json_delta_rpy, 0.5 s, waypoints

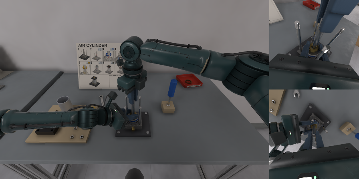R 469 6 167, 0 0 -100, 77 -64 0, 13. L 470 7 79, 50 -72 -49, -82 -57 0, 29. Base. Head 0 38. Camera 114 0 496, 79 0 -61, 0 -100 0

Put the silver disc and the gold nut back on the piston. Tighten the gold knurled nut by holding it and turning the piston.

{"right": {"position": {"x": 1.3, "y": 0.9, "z": -0.9}, "rotation": {"roll": 0.0, "pitch": 0.1, "yaw": 0.3}, "grip": 0.26}, "left": {"position": {"x": 0.3, "y": 0.3, "z": -1.1}, "rotation": {"roll": 0.6, "pitch": 0.5, "yaw": -0.2}, "grip": 0.38}, "base": {"forward": -0.3, "left": 0.0, "turn_left": 0.0}, "head": {"pan": 0.1, "tilt": -0.1}}
